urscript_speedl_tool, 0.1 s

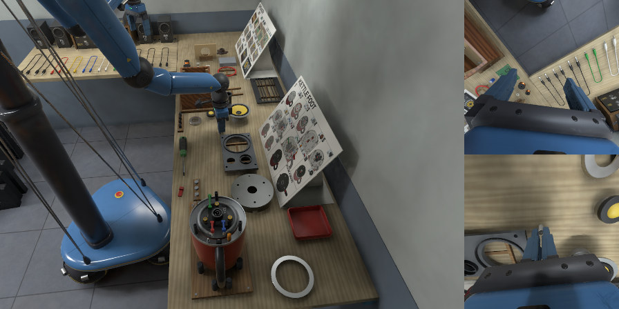R -47 811 978, 0 100 0, -22 0 98, 9. L -450 570 1439, 0 100 0, -81 0 59, 94. Base. Camera 841, 0 70 71, 100 0 0

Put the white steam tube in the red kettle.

speedl(in_tool([0.012, -0.067, -0.177, 0.01, 0.01, 0.26]), a=5) # right
rq_move(255) # right
speedl(in_tool([0.000, 0.000, 0.000, 0.00, 0.00, 0.00]), a=5) # left
rq_move(0) # left
set_base([0.000, 0.000, 0.00])
